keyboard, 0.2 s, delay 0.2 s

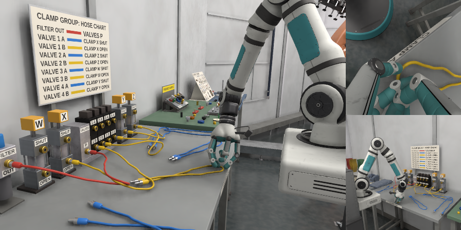R 179 378 882, -16 90 -41, -97 -6 25, 21, tips 0 -16 146, -20 7 93, 16 21 147, -7 12 145, 12 4 124. Base. Camera 393, 0 22 98, 100 -1 0

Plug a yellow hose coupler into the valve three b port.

> d6 f1 w11 e1 z10 thumb 0 6 -4
